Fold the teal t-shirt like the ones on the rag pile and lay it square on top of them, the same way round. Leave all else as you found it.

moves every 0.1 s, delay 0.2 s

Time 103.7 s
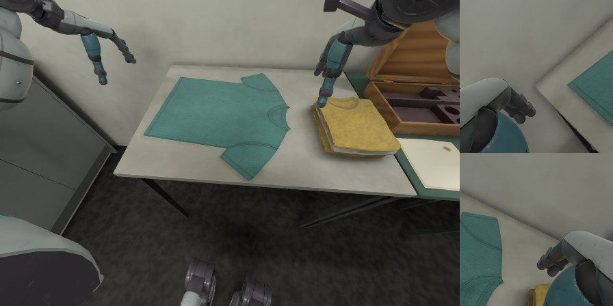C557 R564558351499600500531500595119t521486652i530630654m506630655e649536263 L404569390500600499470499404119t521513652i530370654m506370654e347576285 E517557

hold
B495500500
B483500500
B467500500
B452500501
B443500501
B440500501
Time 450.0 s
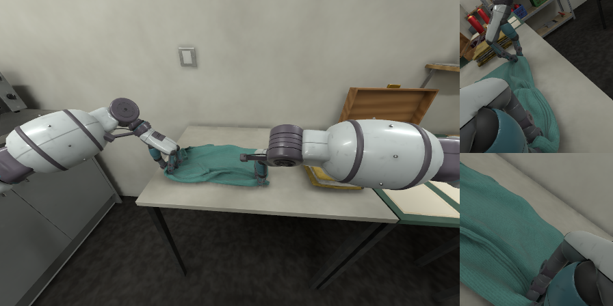C535 R530600361500600501505499600001t521544654i530566655m506564655e639538292 L442598371500600500400500508000t520454654i530437655m504440654e354559286 E503535

R500504500
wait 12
R501505499
hold
R500504500
R500504500i499477489
hold
hold
hold
R501502500 L500498501500498500500
R501499500i498477490 L500496501500496500500
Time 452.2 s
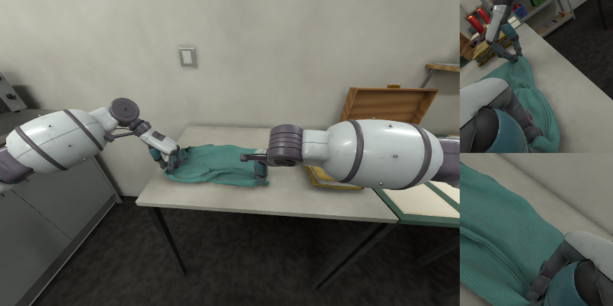C535 R530600361500600500505500600000t522545654i530565655m506563654e639538292 L442598371500600500400500508000t520454654i530437655m504440654e354559286 E503535

R502496500 L499493501500494500500
R502494501 L499492501500493500500
R503491501 L499491502500492500500
R503489502 L499490502500492500500
R504487503 L499488502501492500500
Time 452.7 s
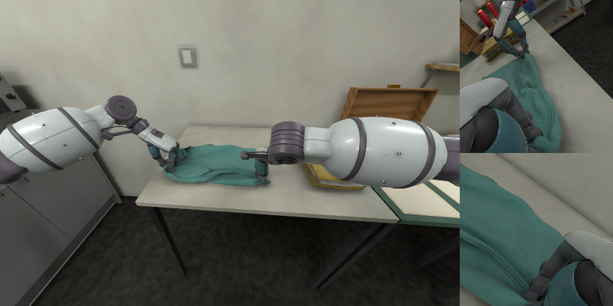C535 R531598361500600500505500600000t522545654i531565655m506563654e639538292 L442595371500600500400500499000t519454654i530437655m504440654e353558285 E503535

R504486503 L500487502501492500500
R504485503499501500500 L500486503500489500500
R505484504e499489500 L500486503500487500500
R505484505500501499500 L500485503500486499500e494490494
R506483506500501499500 L500484504501486499500
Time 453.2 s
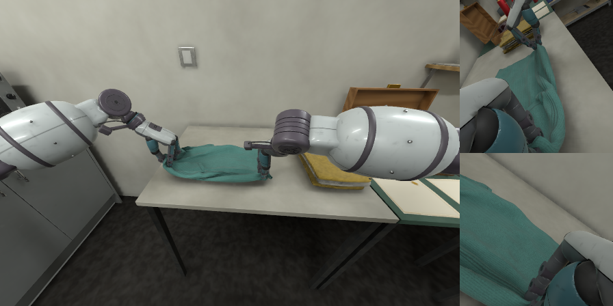C535 R533591363500600499505501600000t522546654i531565655m506563654e640535291 L442589372500600500402500483000t519454654i530437655m504439654e351556283 E503535

R505482506500501500500 L501482505501486500500
R506482506500501500500 L501485504500487500500
R506483507500501500500 L501485505500487500500
R506484507500501500500 L501485505500488500500
R505485506 L501485504500489500500
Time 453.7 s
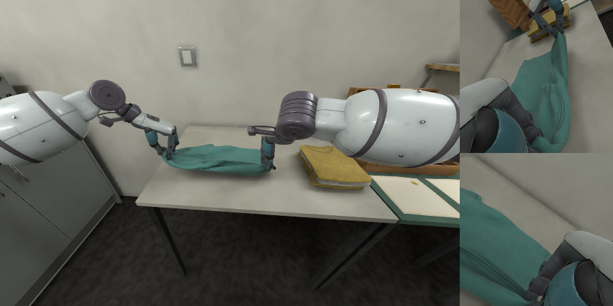C535 R536582365500600499507501600000t522546654i531565655m506563654e640530290 L442581374500600500408500460000t519454654i530437655m504439654e349551281 E503535

R504487505500501500500 L501488504500491500500
R503492503 L500492503501495500500
L500497501
hold
hold
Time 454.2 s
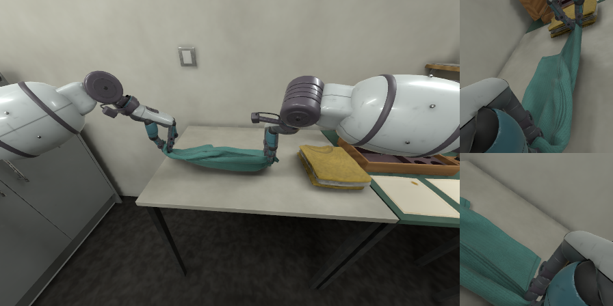C535 R538576368500600499508501600000t522546654i531565655m506563654e641528290 L443575377500600500415500447000t519454654i530437655m504439654e349549282 E503535

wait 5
R501494503 L500494502500497499500
R501487506501500500500e498492501 L500489505499494499500
R502482508502501500500e499489500 L500484507499492498500
R502482508502501499500 L501483507500492498500
R502481509502501499500 L501481508501492497500
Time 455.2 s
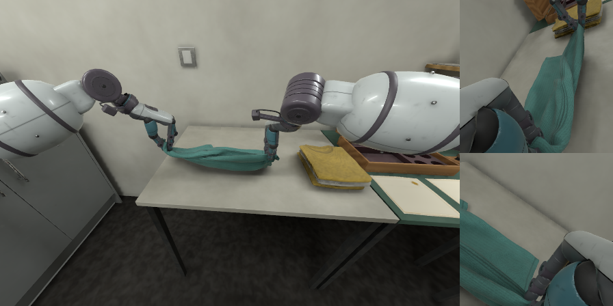C535 R538574369500600500509500600000t522546654i531565655m506563654e641526290 L443573377501600500417501444000t519454654i530437655m504439654e349548282 E503535

R502480509 L501481508500491497500
R503479510502501500500 L500481509500490497500e501491503
R503478511502501500500 L500480509500490497500
R503477512502501500500 L501478510500490497500
R502476513502501500500e496487502 L501477510500490497500
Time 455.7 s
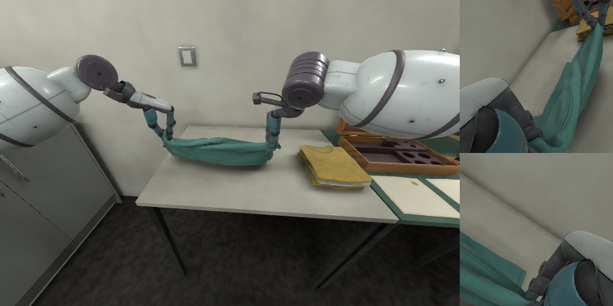C535 R539564374501600503510497599000t522546654i531565655m506563654e639522291 L443564381506600500427504432000t519454654i530437655m504439654e349546283 E503535

R502476513502502499500 L501477511500489497500
R503475514503502499500 L501476512500489497500
R503475514 L501476513500488497500
R504474515503501500500 L501475513500488497500
R503474515503501500500 L502476513500488497500
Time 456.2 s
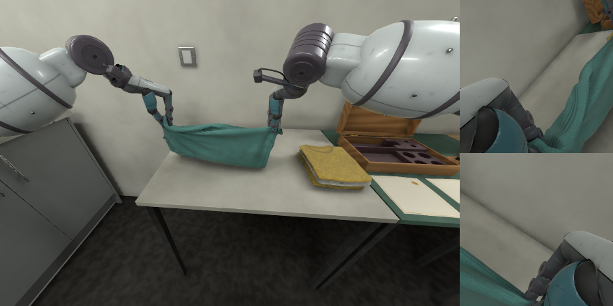C535 R541552380501600506513494599000t522546654i531565655m506563654e637517292 L444552387511599501441507419000t519454654i530438655m504439655e351542287 E503535

R503474515503502499500e494488503 L501475513500488496500e506488508
R503474515503502499500e493486503 L501475513501489496500
R504473515504501499500e494487502 L501474514503490497500
R504474516504501499500e494491503 L502475514503491497500
R504474517504501500500e492490504 L502475514503491497500
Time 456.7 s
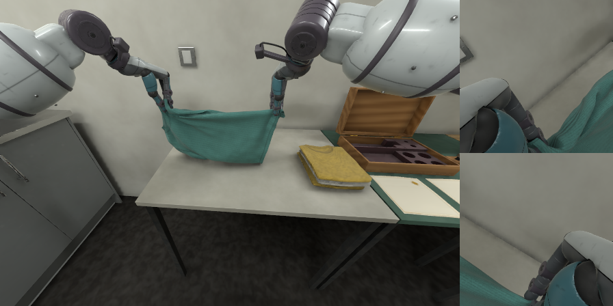C535 R542539388502599511515489598000t522546654i531565655m506563654e634511294 L445540394517598503460510409000t519454654i530438655m504439655e355537291 E503535

R503475517504501500500 L502476515503491497500
R503474516504501499500 L502475515504491498500
R503475516504501499500t504535485 L502474515504491498500
R504475516504501499500 L502476515503492497500
R504476517504501499500e492489503 L502476515503492497500
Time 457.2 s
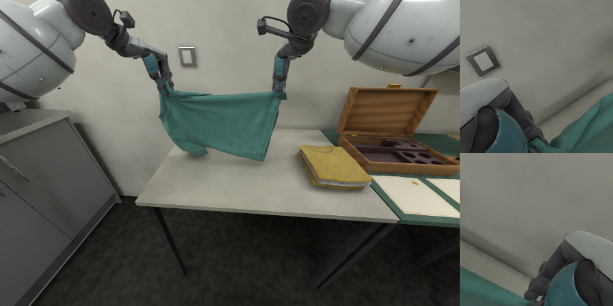C535 R544526396503599517517483597000t521546654i531565655m506563654e630507296 L446527402521597511475517404000t519454654i530438655m504439655e359533296 E503535

R504477517504501499500e491487503 L502477515503492498500
R503477516504501500500 L503478515504492498500
R503478515503501500500 L502479515504492498500
R504479516503501499500 L502479515503492498500e509489507
R503480516503501499500 L503479514503493498500
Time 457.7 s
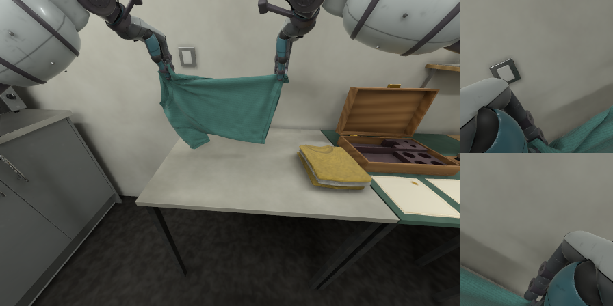C535 R546514405505597522518477596000t521546654i531565656m506563654e626502298 L447515410524595519490522403000t519454654i530438655m504439655e364528301 E503535

R503481515504501499500 L502480514503493498500
R503482513504501500500 L502483513503493498500
R503483513503501500500 L502483513502494498500
R502483513503501499500 L502483512502494498500
R502484512503501499500 L502484511502494498500
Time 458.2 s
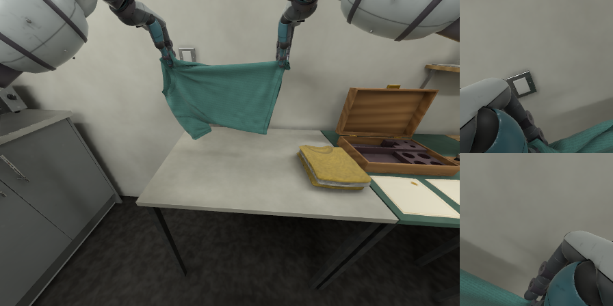C535 R548504413506596527520473594000t521546654i531565656m506563654e621499300 L449506418525593527503527404000t519454654i530438655m504439655e370524305 E503535

R502486510 L501487510502495498500
R501492506 L501492506502497499500
R500497503501500500500
L500500500
hold
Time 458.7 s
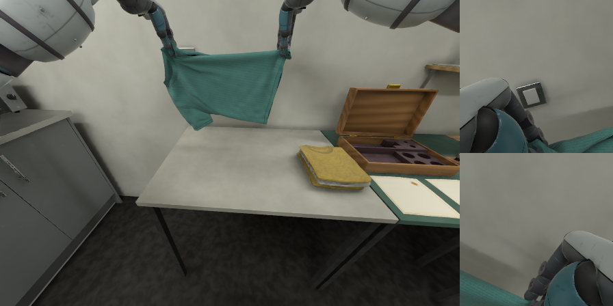C535 R549497419507595530521470593000t521546654i531565656m506563654e617496302 L450498423526592531512529405000t519454654i530438655m504439655e374521309 E503535

hold
hold
hold
hold
hold
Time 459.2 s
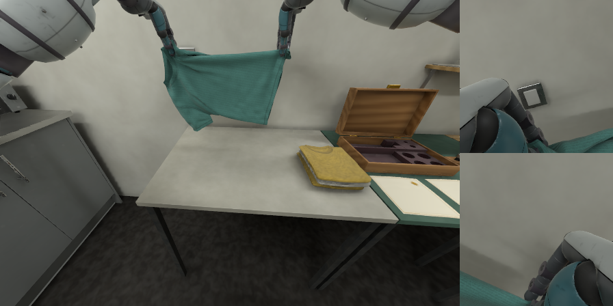C535 R549497419507595530521469593000t521546654i531565656m506563654e617496302 L450498423525591532513529405000t519454654i530438655m504439655e374521309 E503535

hold
hold
hold
hold
hold
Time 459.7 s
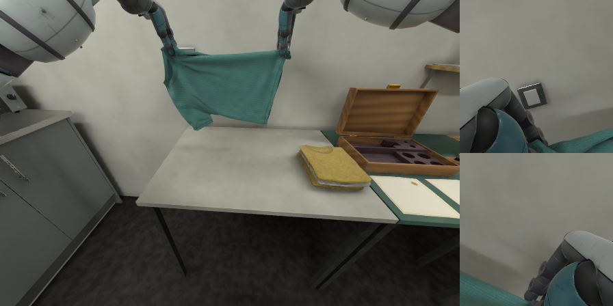C535 R549497419507595530521469593000t521546654i531565656m506563654e617496302 L450498423525591532513530405000t519454654i530438655m504439655e374521309 E503535

hold
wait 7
R502499506 L501501506
R503498512501500500500e495498502 L502503513501499500500
R503498517502500499500e493497503 L504505518502499501500e507499505
R503498518503500499500 L504506518
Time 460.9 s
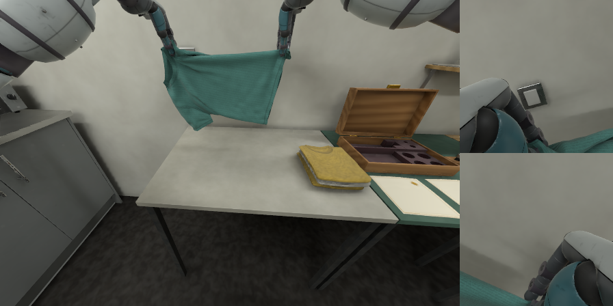C535 R549497420507595530521469593000t521546654i531565656m506563654e617496302 L450498424525591532513530405000t519454654i530438655m504439655e375521309 E503535

R503497518 L504503517503500500500
R503498517503500500500 L503506517503499500500
R503499518 L503507519503499500500
R503499519503500500500 L504507519503499500500
R503499519503500499500 L504507520503499500500
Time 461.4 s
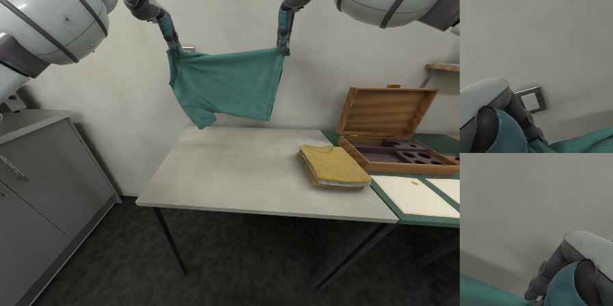C535 R550495428508594533520466592000t521546654i531565656m506563654e613496304 L451501433525590535513533406000t519454654i530438655m504439655e379521312 E503535

R502499519504500499500e491500506 L503508519503499501500
R502499519e491500505 L503508519503499500500
R503499519503500500500e491499505 L503509519503499500500
R502500519504500499500 L502509520503499500500
R502500520504500499500 L503510520503499501500
